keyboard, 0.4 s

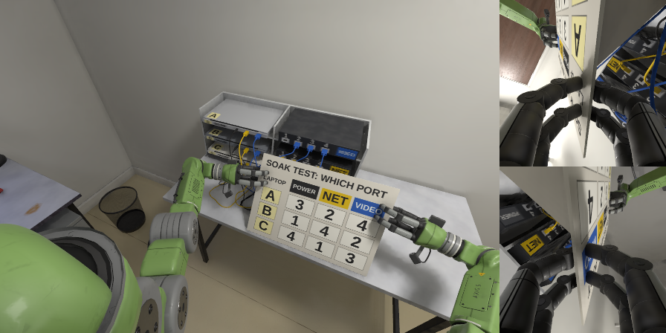R 396 535 399, -76 3 65, -58 -51 -64, 0, tips 18 -4 145, 18 9 145, -18 9 145, -18 -3 145. L 52 534 550, 99 3 -13, 9 51 86, 0, tips 18 6 146, 18 -6 146, -18 -6 146, -18 6 146. Base. Head 25 41. Camera 1528, 0 66 75, 100 0 0

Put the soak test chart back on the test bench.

R> f1 thumb 0 -25 16 index 0 37 25 middle 0 39 28 ring 0 -42 36 L> f1 w1 thumb 0 29 19 index 0 -40 28 middle 0 -40 28 ring 0 45 38
